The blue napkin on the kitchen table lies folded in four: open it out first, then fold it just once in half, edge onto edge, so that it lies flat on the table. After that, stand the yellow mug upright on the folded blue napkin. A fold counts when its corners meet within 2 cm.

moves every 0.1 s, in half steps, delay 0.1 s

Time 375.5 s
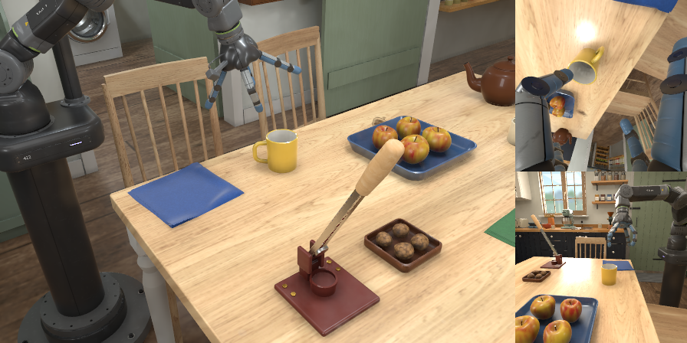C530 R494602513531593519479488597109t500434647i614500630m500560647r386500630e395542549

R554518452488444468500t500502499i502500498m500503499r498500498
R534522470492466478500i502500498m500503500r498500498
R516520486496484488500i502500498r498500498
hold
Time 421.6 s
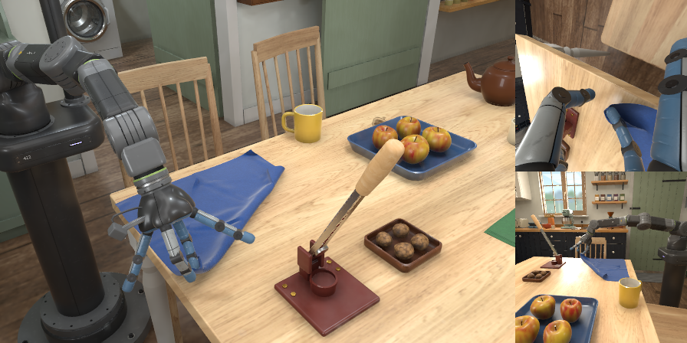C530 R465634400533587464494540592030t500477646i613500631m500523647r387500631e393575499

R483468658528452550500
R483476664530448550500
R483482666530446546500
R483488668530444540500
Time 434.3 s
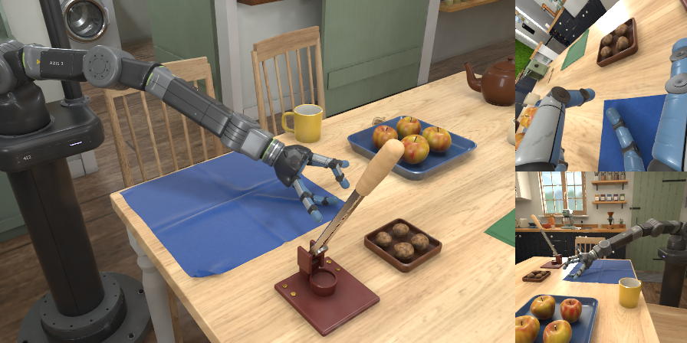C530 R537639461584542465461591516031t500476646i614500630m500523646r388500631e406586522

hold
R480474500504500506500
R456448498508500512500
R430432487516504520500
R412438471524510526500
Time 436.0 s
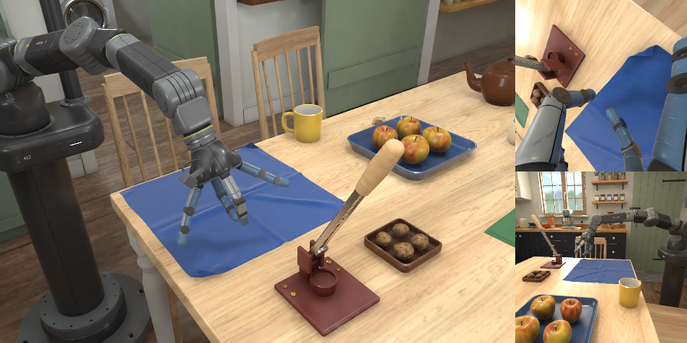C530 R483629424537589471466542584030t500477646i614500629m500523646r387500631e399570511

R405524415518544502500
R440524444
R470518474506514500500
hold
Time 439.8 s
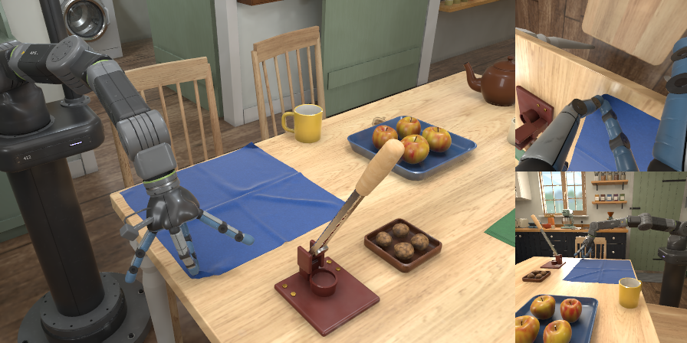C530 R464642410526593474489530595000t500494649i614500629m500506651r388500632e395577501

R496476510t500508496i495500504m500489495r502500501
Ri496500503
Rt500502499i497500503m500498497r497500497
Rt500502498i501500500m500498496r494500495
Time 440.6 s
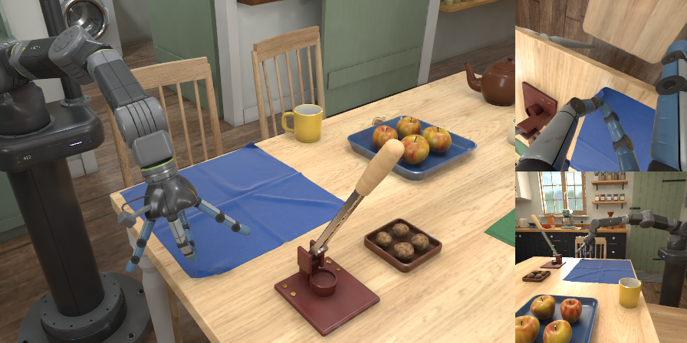C530 R463638412526593474489530595000t500495647i611500633m500507649r391500634e397572504

Rr497500497
hold
Ri503500497m500495497
Rt500501499
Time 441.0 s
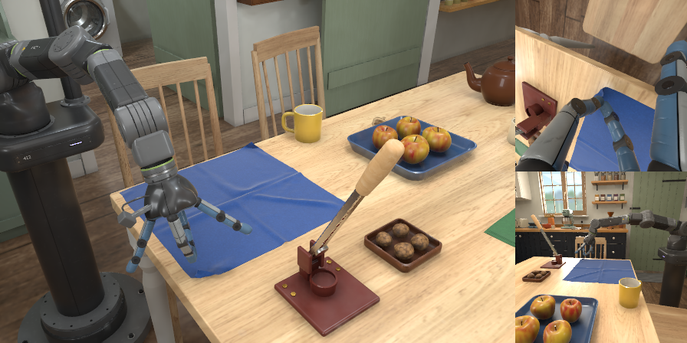C530 R463638412526593474489530595000t500495647i610500633m500507649r390500633e397572504

Rm500496498
Rt500502498i504500496m500495497
Rt500503498i504500497m500494497
Rr497500497
Rt500504498i502500498m500493496r498500498
Rt500503498i500500499r499500499
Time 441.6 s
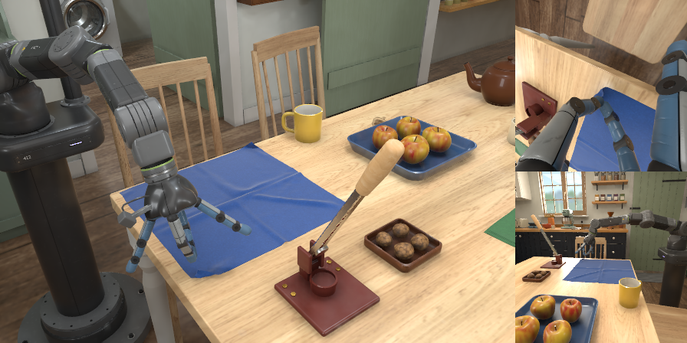C530 R463638412526593474489530595000t500495647i611500633m500507648r391500634e397572504

Ri499500501
Rr499500499
R500500500504500496500t500502498m500494496r498500498
R500502496512500486500t500496499i503500497m500502498
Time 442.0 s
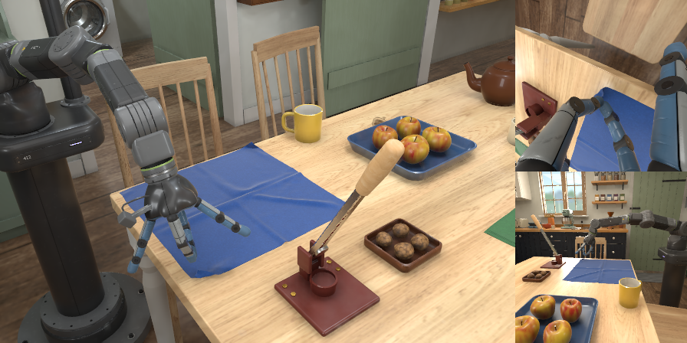C530 R463638412526593474489530595000t500495646i609500634m500507648r393500636e397572504

R498504494520500474500t500487500i504500496m500511499r493500494
R498504492526500466500t500484501m500516500
R500504492528500462500t500487501i504500496m500514501
R500504492530500460500r494500495
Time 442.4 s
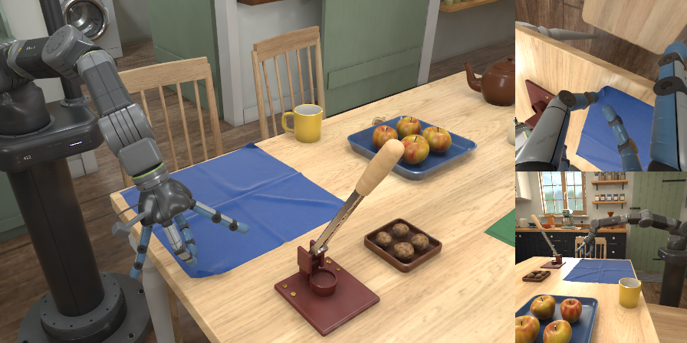C530 R463639411537591482492522597019t500482646i608500634m500517646r391500634e394571501

R500506490530500460500t500498500m500503500r494500495
R500506490530500460500r496500496
R500510490528498462500t500501500r497500497
R498518494524498468500m500499500
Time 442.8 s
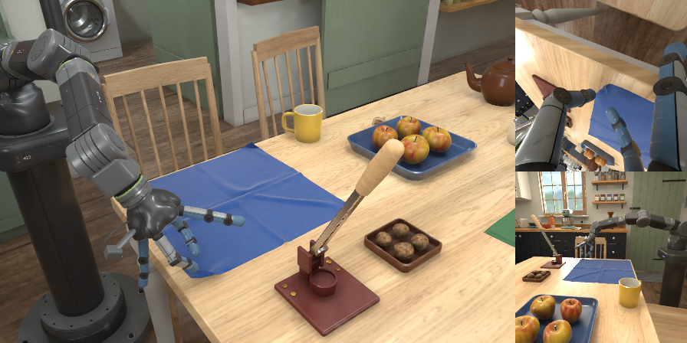C530 R464640410555584495495509600028t500478647i608500635m500522646r387500630e389571494

R498528494518500476500
R500536498510500486500
R500538498
R500538500
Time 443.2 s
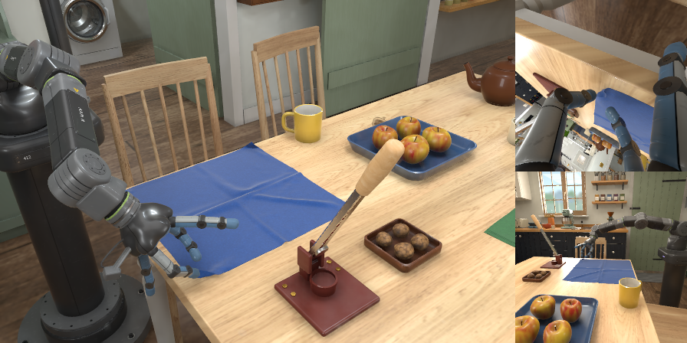C530 R464643410564576503496500600026t500479647i608500635m500521647r385500629e385575489

R500532500
hold
hold
hold
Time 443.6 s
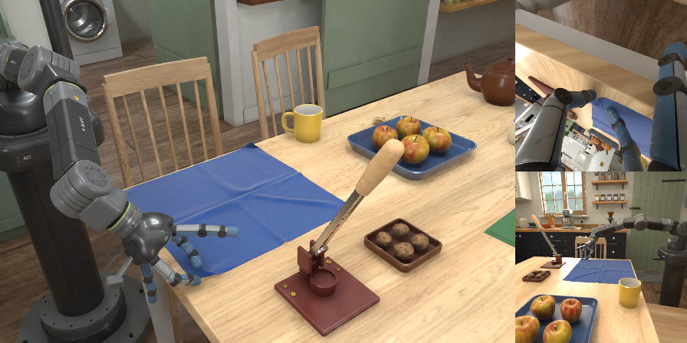C530 R464647410565576503495500600025t500479646i608500635m500521646r385500629e384577488

R498504500
R500500500t500502500i506500494m501497500
R500500498t500504500m501495500
R500500496
R500500492t500504500m500495500
R500500492t500504500m500495500
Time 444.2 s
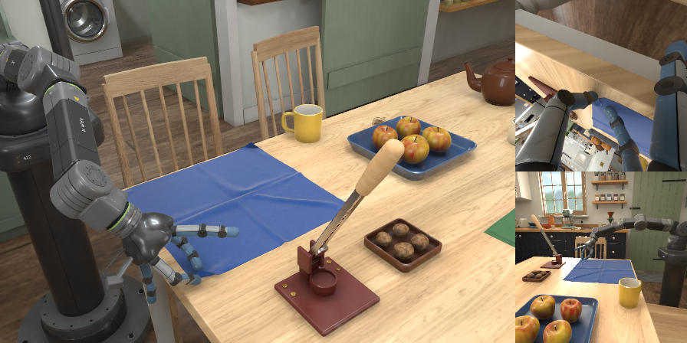C530 R464647409565576503495500600018t500483646i610500634m500517647r385500629e384578487

R500500490t500504500m500495500
R500500492t500504500m501495500
R500500492t500504500m501495500
R500500492t500504501m501494500
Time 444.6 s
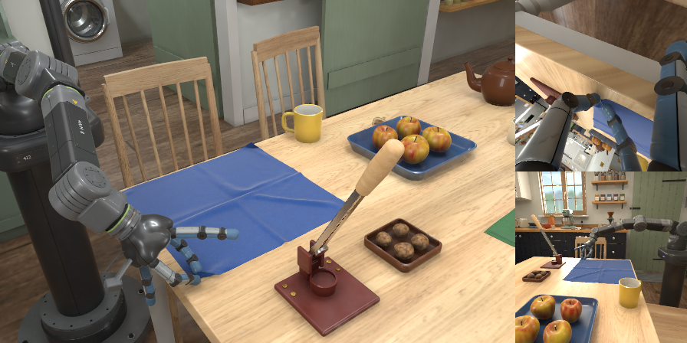C530 R464647408565576503496500600008t500488646i610500633m499512647r385500629e383580486

R500500490t500504500m501494499
R500500490t500505500m500494499
R500498492t500505500m500494500
Rt500505500m500494501
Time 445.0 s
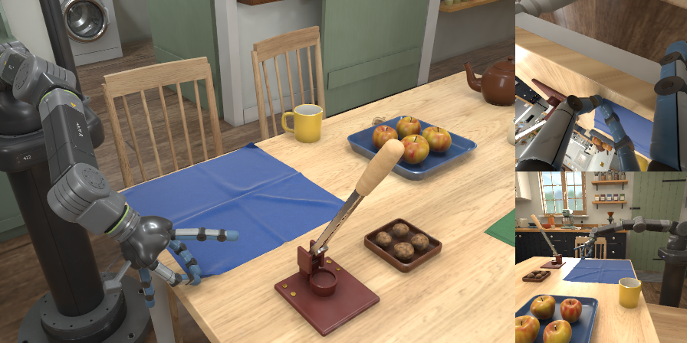C530 R464647407565576503496500600000t500492647i610500633m500507647r385500629e382582485

Rt500507499m500492501
R500498500t500505498m500491499
R500492504t500508496i503500498m500489495r504500503
R500482508t500509495i501500499m501487494r506500505
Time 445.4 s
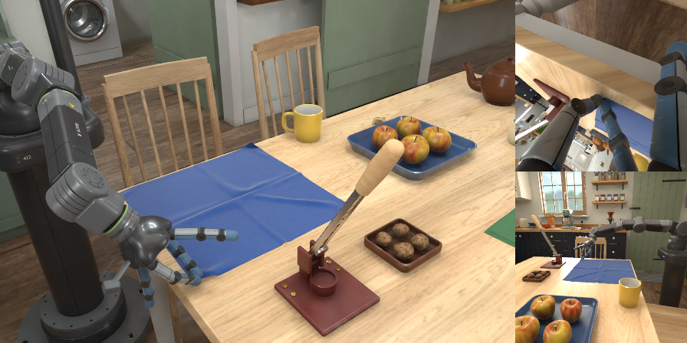C530 R464646406565576503495500600000t500492649i610500633m499506651r386500629e381582484

R498466514t500510495i499500501r506500505
R498454518t500509496m500488495r505500504
R496462516i496500503r505500504
Ri498500501r506500504
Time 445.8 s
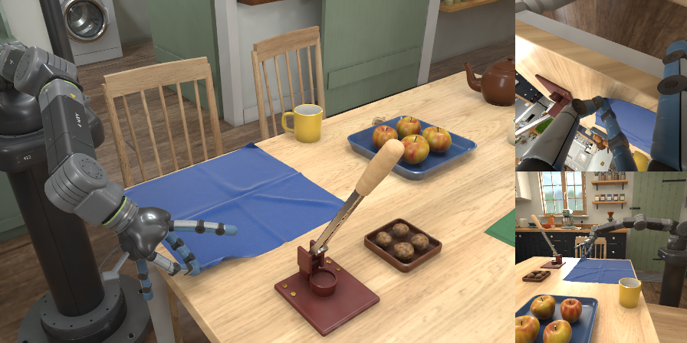C530 R464642408565576503496500600000t500496648i610500634m500505651r392500634e383578486

Ri499500501m500489495
Ri498500501
R500498500i496500502
Rt500501499i501500499m500498495r496500498
Ri505500496r493500495
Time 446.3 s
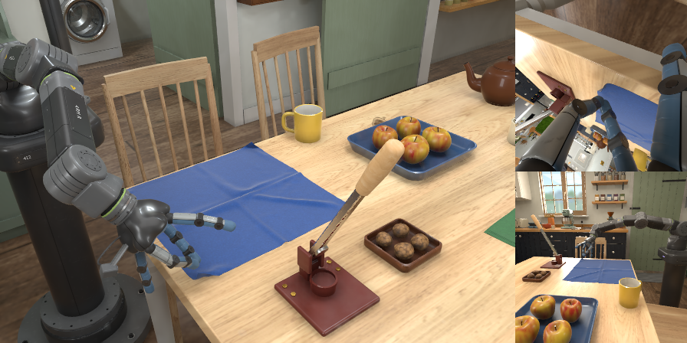C530 R464640409565576503496500600000t500495648i605500636m500506652r397500638e384574488

Ri507500495r492500494
Ri506500496r494500495
Ri504500496r495500496
Rt500501499m500494497
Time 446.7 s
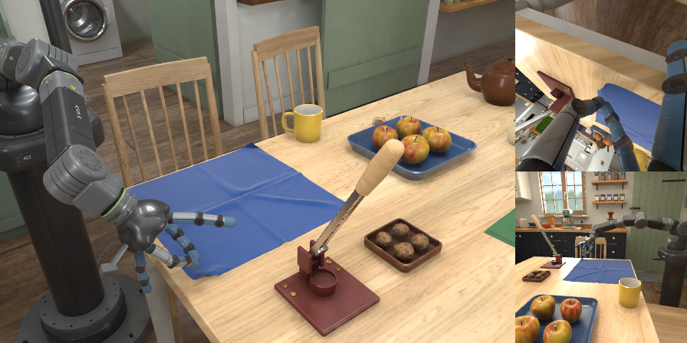C530 R464640409565576503495500600000t500496647i611500632m500509649r390500633e384574488

Ri501500499
hold
Rt500501499m500493496
Ri502500498r501500501
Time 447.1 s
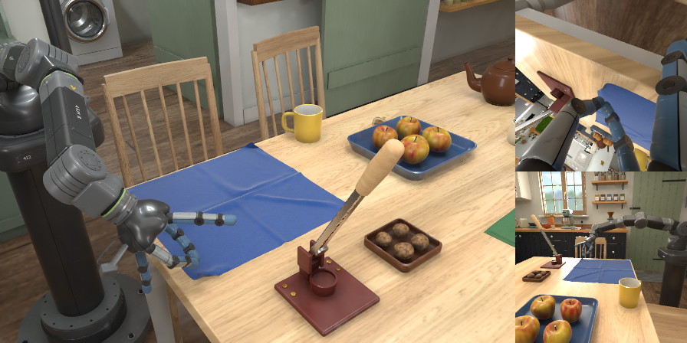C530 R464640409565576503495500600000t500496646i611500633m500509649r386500630e384574488

Rt500502499m500492496r502500501
Rt500503499i501500499m500492496r503500502
Ri501500499r504500503
Rt500502499i501500499m500493496r503500503
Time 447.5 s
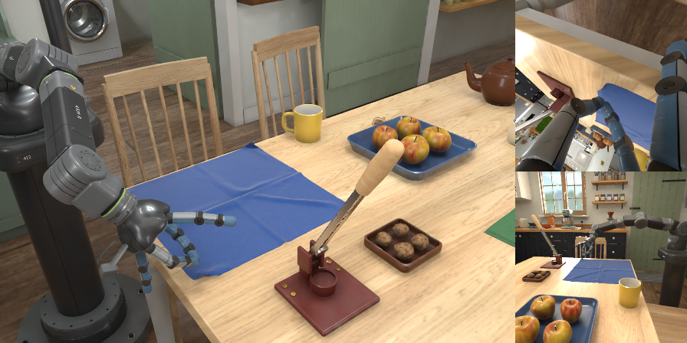C530 R464640409565576503495500600000t500496646i610500633m500508649r389500632e384574488

Rt500501499r502500502
Ri502500498m500494497r501500501
Rm500493496
Rt500502499i502500498m500492496r501500501
Ri502500498r502500502
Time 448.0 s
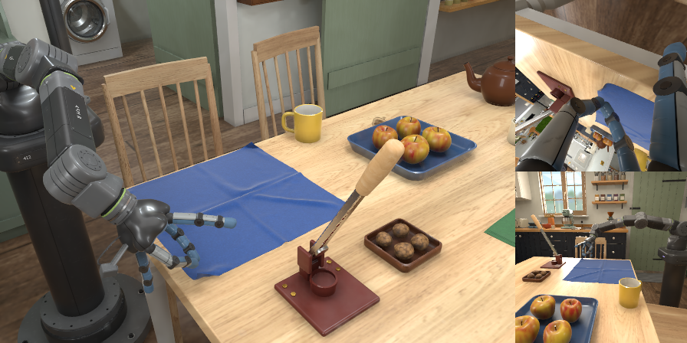C530 R464640409565576503495500600000t500496646i608500635m500508648r391500634e384574488

Rt500502498i502500498r503500502
Ri502500498m500493496r501500500
Rr499500499
Rt500501499i502500498r499500499
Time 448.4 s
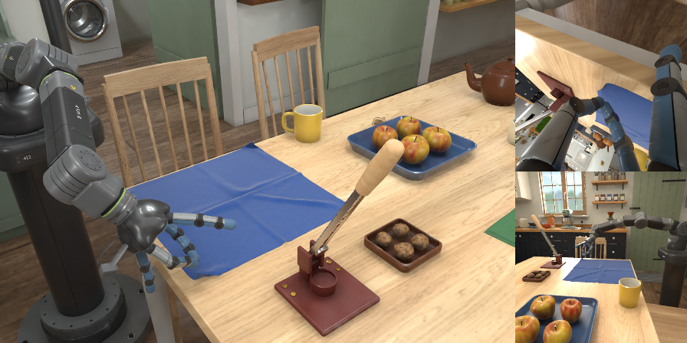C530 R464640409565576503495500600000t500496646i605500637m500508648r394500636e384574488

R504500498t500496500m500499498r498500498
R508502496t500488501i511500491m500509499r495500496
R510504494t500484501i511500491m500514500r493500494
R512504492m500514500
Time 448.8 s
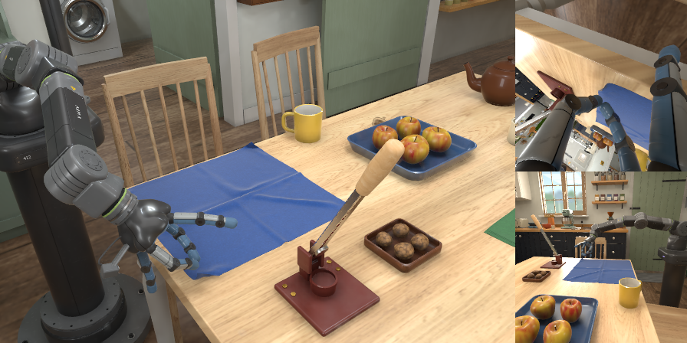C530 R464640409565576503495500600005t500489646i607500636m500510646r390500633e384575488

R510504494i506500495m500509500
R510504494
R508510496m500501500
R504518498
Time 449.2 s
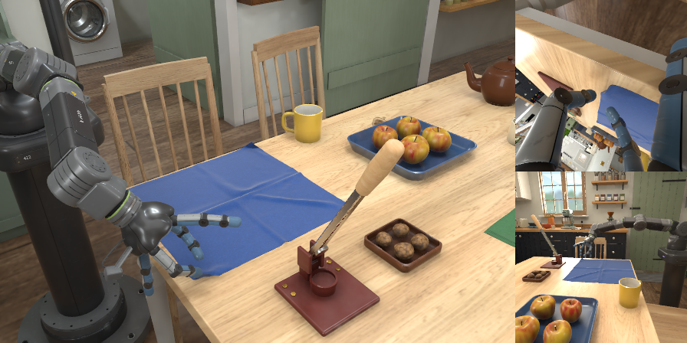C530 R466640408565576503495500600026t500479646i614500630m500521646r386500629e383578486

R502526498t500501500
R500532500m500499500
R500532500
R500528500
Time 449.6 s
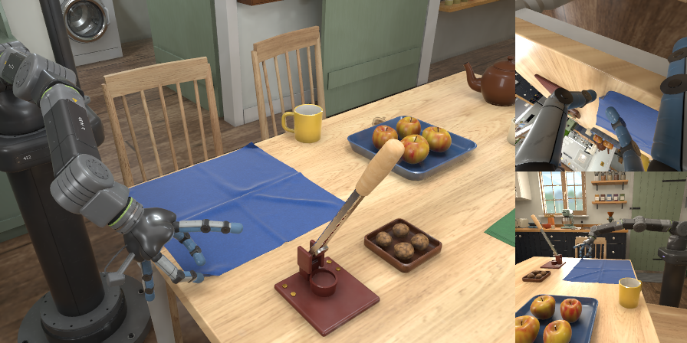C530 R466644408565576503495500600025t500479646i615500629m500521647r386500629e382581485

hold
hold
hold
hold
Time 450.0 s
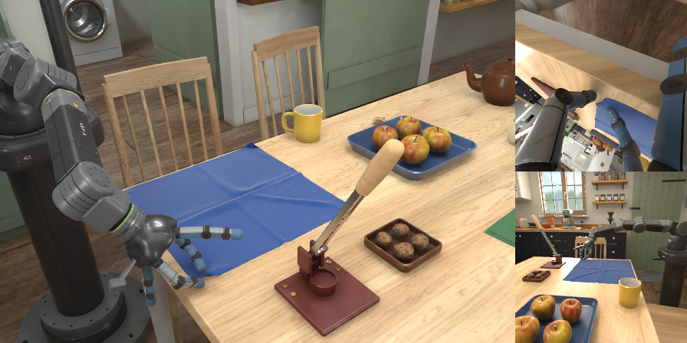C530 R466647408565576503496500600025t500480646i615500629m500520646r386500629e382583485

hold
Rt500505500m500495500
hold
Rt500505500m500495500
Rt500505500m500495500
Rt500505500m500495500
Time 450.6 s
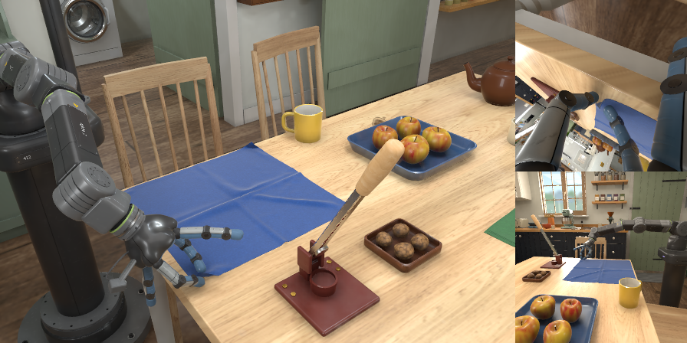C530 R466647408565576503495500600016t500484646i615500629m500516647r386500629e382583485

Rt500505500m500495500
Rt500505500m500495500
Rt500505500m500494500
Rt500505500m500494500
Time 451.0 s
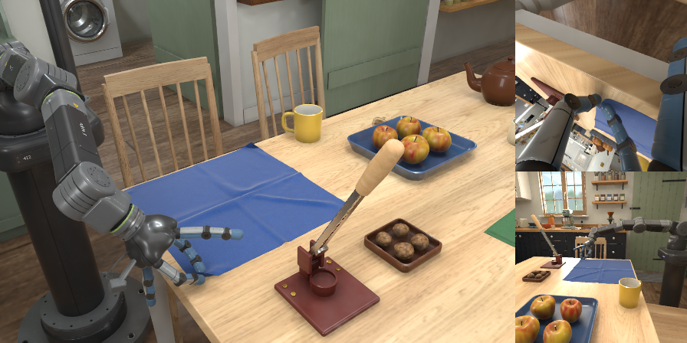C530 R466647408565576503495500600005t500490647i615500629m500511647r386500629e382583485

Rt500505500m500494500
Rt500506500m500493500
Rt500507499m500491501
R500496502t500507496i499500500m500490496r501500501
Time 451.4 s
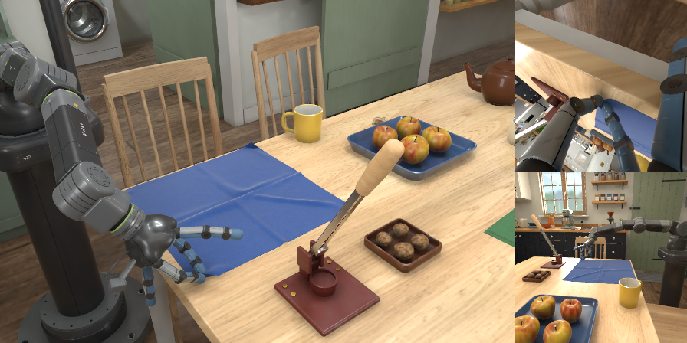C530 R466647408565576503495500600000t500493649i615500629m500508649r386500629e382583485

R498490506t500510495i497500502m500488495r503500503
R498476510i496500503m501487494r504500503
R494462514i498500502m501487495r505500504
R494460514i499500500r506500505
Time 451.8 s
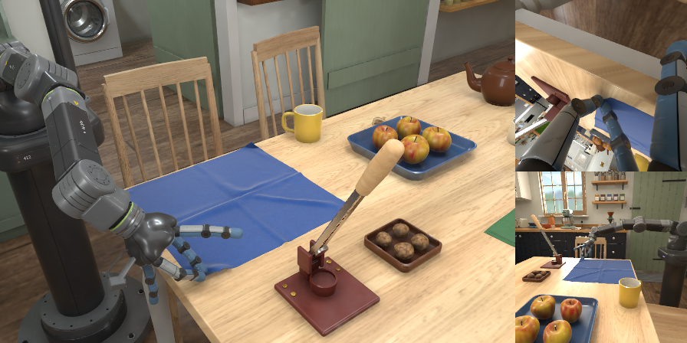C530 R466646408565576503495500600000t500493649i609500634m499507651r388500631e383581486

Ri501500499r504500503
Rr504500503
R498494502i496500502r505500503
Ri496500503
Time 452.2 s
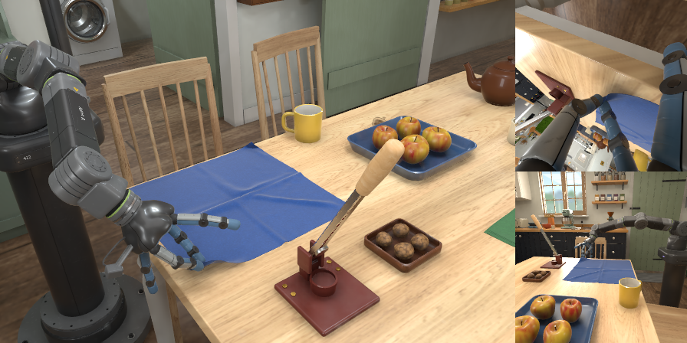C530 R465641410565576503496500600000t500493649i608500635m499506651r394500635e384575488

Ri496500503
Rr501500501
R490480514496494504500
R474450536488486512500
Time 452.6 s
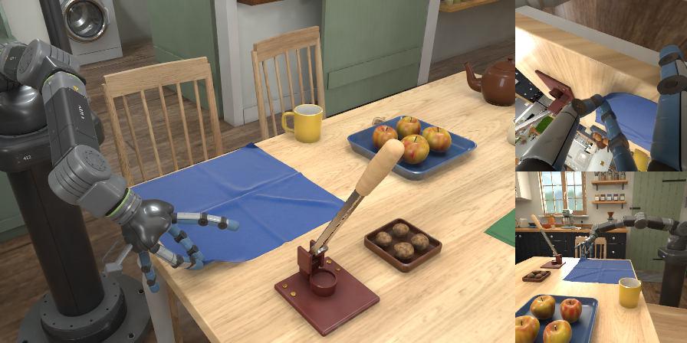C530 R465641410565576503495500600000t500493649i604500638m499506651r397500637e385575488

R456418560482478518500
R447400574478472522500
R439394582478470524500
R437394588478468524500
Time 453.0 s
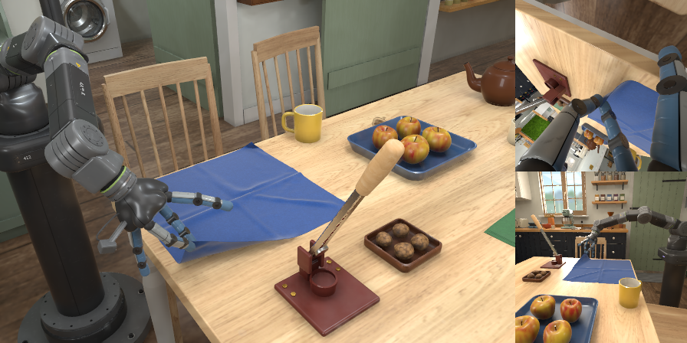C530 R461632416560580502487507599000t500493649i603500638m499506651r397500638e387562497

R435398591480468526500
R431400593480466526500
R429410597482464528500
R425422601482462528500
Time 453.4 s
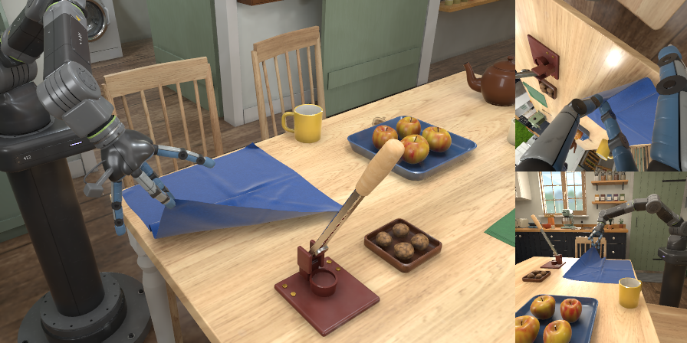C530 R451617429549587502470515594000t500493649i603500638m499506651r397500638e387544512

R423452605482460530500
R419488609484460530500
R421528609486458530500
R425558605488460530500
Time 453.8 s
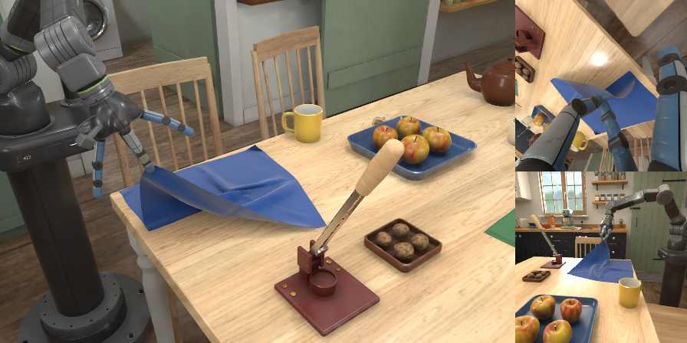C530 R440608444536593501451518585000t500493649i603500638m498506651r397500638e383532526

R431580599488460528500
R433592595490462528500
R437600590490462526500
R439604588492462526500
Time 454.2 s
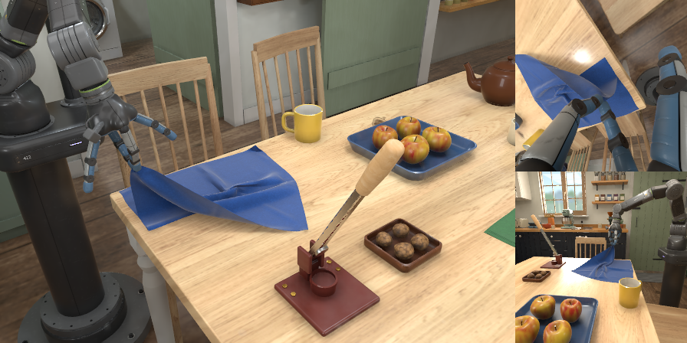C530 R429617459523597501432515572000t500493649i603500638m498506651r397500638e379526537

R445600580494466526500
R451590572496472524500
R458580562498478522500
R462572554498484520500
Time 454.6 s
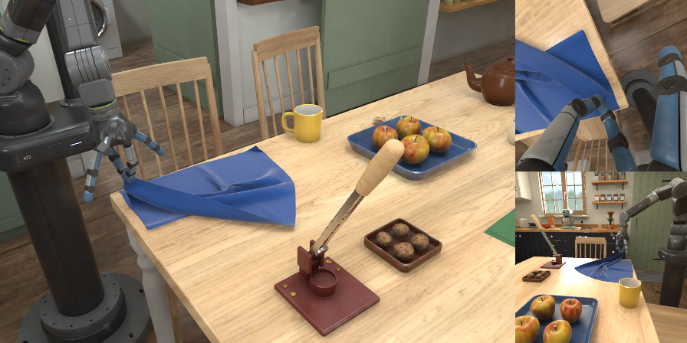C530 R420632471510600500419508558000t500493649i603500638m498506651r397500638e379526543

R470556542498490516500
hold
hold
R496506504
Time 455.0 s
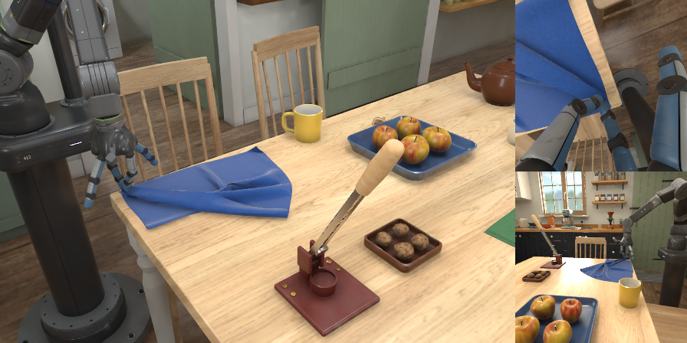C530 R415642478501600500415501552000t500493649i603500638m498506651r397500638e381527547

hold
R500502500
hold
R492508506
R480518512
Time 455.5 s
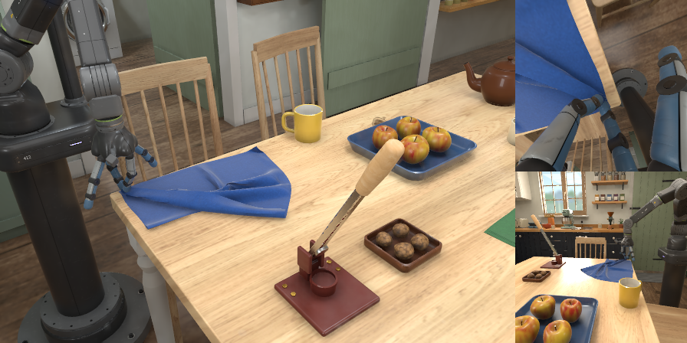C530 R414642479500600500415500552000t500493649i603500638m498506651r397500638e382528547

R476522516t500507496i501500499m502491495r499500499
R480518512t500497498i506500496m502502497r494500496
Rt500487498i510500492m502513496r491500493
Rt500484498i510500492m502519498r491500493
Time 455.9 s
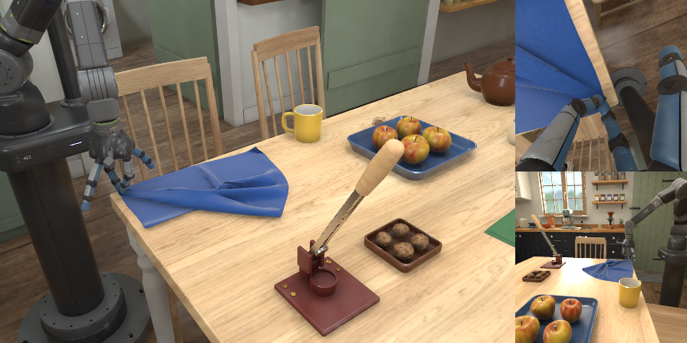C530 R412645481500600500415500552000t500493649i605500637m498507651r396500637e381527547

Rt500486499m501516497r493500494
hold
Rt500498500i504500496m500503499
hold
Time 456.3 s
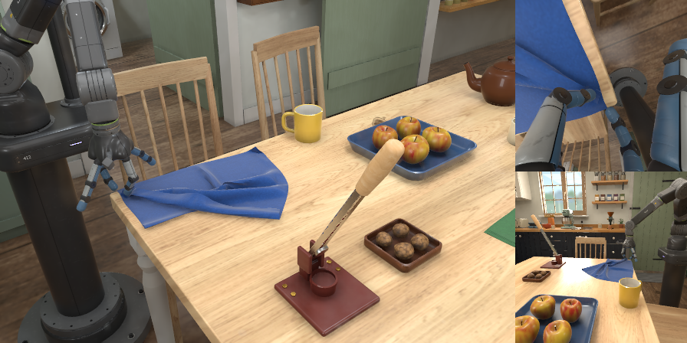C530 R411645481500600500415500552029t500477647i612500632m500522646r387500630e381527547

hold
R504464502500496500500i504500496
R514434508500490500500t500503500i503500497m500497500
R548418524500468500500t500505500m500495500
R582428541500442500500t500505500m500495500
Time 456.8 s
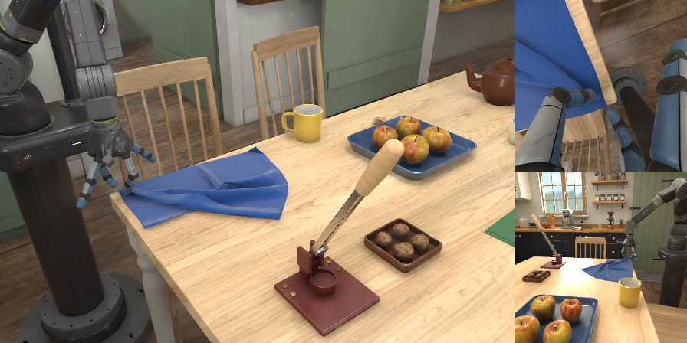C530 R411642481500600500414500551030t500477647i612500632m500523647r386500629e379526548

R614448557500418500500t500505500i503500497m500495500
R633464567500404500500t500503500
R643476571500396500500t500504499i502500498m500494498r501500502
R649484573500394500500t500502500i504500497m500497500r499500500e546538516
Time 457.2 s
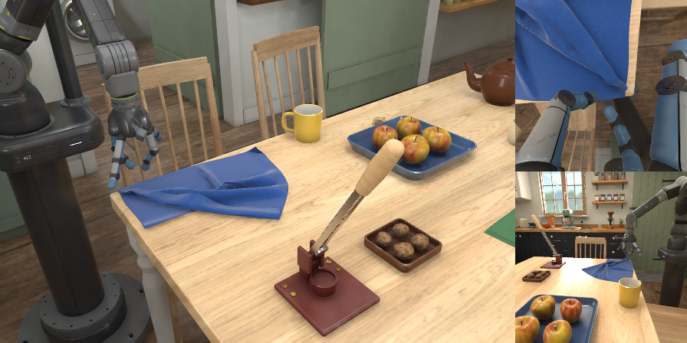C530 R425633488500600500402500520018t500483647i611500632m500518647r386500629e377524551

R651492577500394500500t500503499i503500497m500496498r501500501e558552520
R655498579500396500500t500503499i501500499m500496499r504500504
R655506581500400500500t500500501i502500498m500500501r500500499
R657512581502404500500t500499501m500501501r497500497e572580507
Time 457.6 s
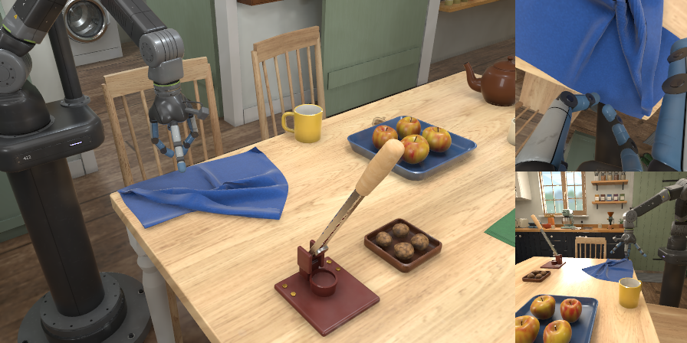C530 R447631499500600500406500466010t500487646i613500631m500513645r388500631e384530553

R655518579502406500500e574590503
R655520579502408500500r498500498e576602497
R647522577500410498500e572610491
R639520573500416498500e568616479
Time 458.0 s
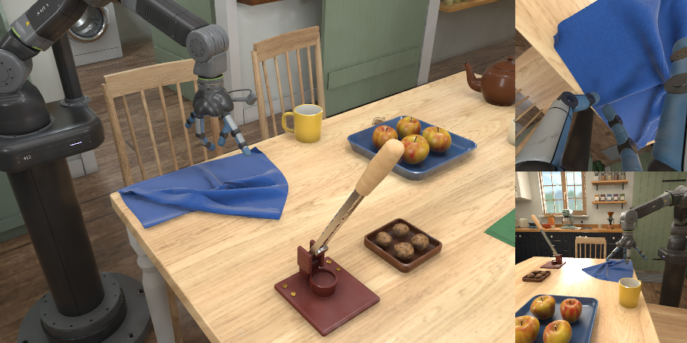C530 R470633510499600500433499426012t500486647i614500629m500514646r385500629e395543554

R608522559500434498500
R570522537500458498500
R534518520
R514512508502492498500
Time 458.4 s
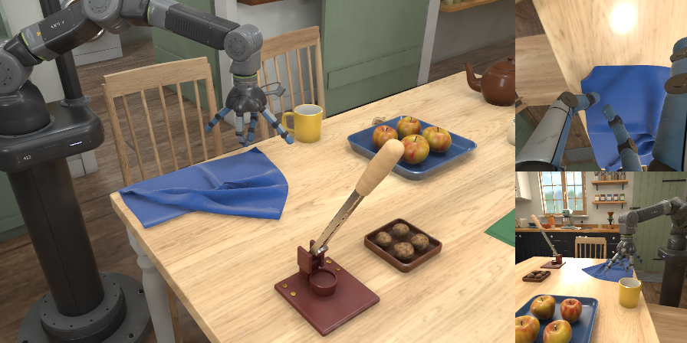C530 R488636520499600499465499406012t500486647i614500629m500514646r385500629e404558551

hold
hold
hold
hold
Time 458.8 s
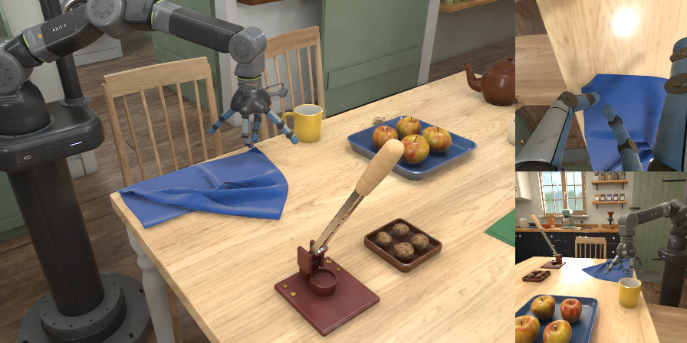C530 R490637521500600500469500405012t500486647i614500629m500514646r385500629e405560550

R500520502
R500538506502500500500
R500550508504500498500
R500552508
R500542506504500498500
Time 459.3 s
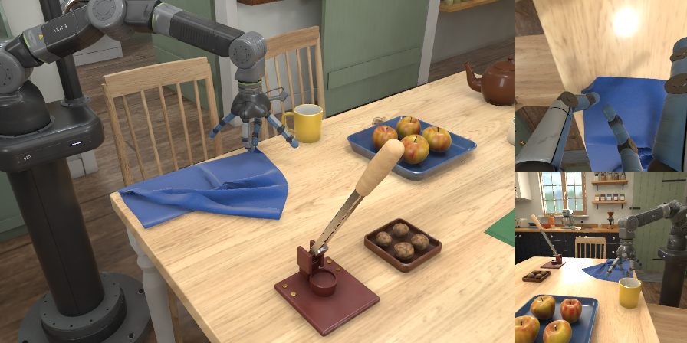C530 R490641521500600501468501405012t500486647i614500629m500514646r385500629e405561550

R500536504
hold
R500514500
hold
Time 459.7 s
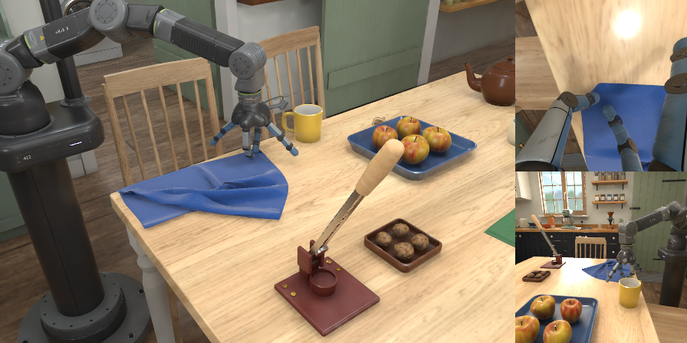C530 R490647522501600503469503405012t500486647i614500629m500514646r385500629e406563551

hold
R500504506t500497500m501504501
R498502510t500496500m501505501
R498502516t500494500m501507501
R498502518
R498502518t500496500m500508501
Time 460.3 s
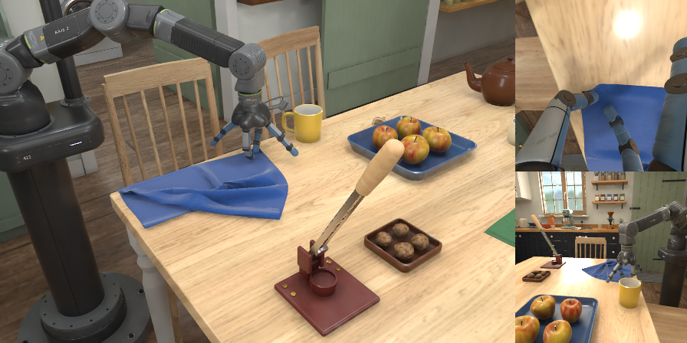C530 R490647523501600503469503405018t500482647i614500629m501516646r385500629e405563551

R498502518m499508501
R498504518t500497500m499509501
R498504520t500497500m499508501
R498504520t500496500m498508501
